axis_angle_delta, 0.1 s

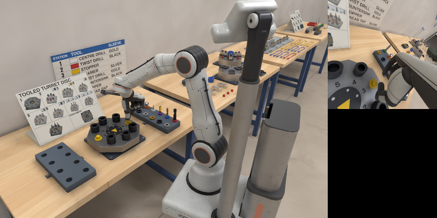R 581 -211 101, -1 0 -100, 26 -97 0, 17, tips 23 40 154, 24 94 156, 9 63 97, -14 58 85, -31 57 77. Base. Camera -131 803 855, 39 -78 -50, -89 -45 1

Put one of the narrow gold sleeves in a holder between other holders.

position: -2.0 -3.9 2.0; rotation: 0.34 0.77 -0.54 0.1; gripper: 1.8; thumb: 0.1 -0.1 0.0; index: 0.0 0.0 0.0; middle: 0.0 0.0 0.8; ring: 0.0 0.0 0.2; little: 0.1 -0.2 0.4
base: 0.0 0.0 0.0
